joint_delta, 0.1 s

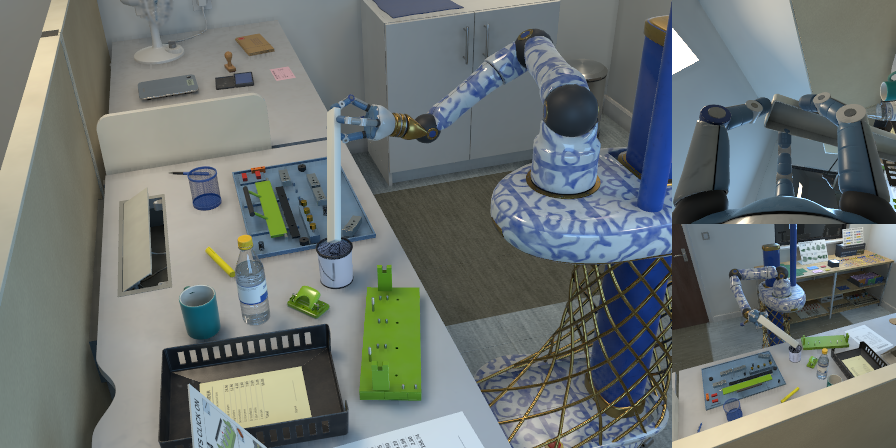R joints 107 84 59 114 -98 -50 -133, 505 -297 327, 94 12 32, 12 76 -64, 41, tips 0 -25 145, 25 13 146, -27 17 146. Torso joints 591. Base. Camera 826 1359 1106, -15 -83 -54, -97 22 -6

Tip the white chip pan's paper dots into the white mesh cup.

R451392572507650682498485t499503499i476497490m525493489 T502 B500500500
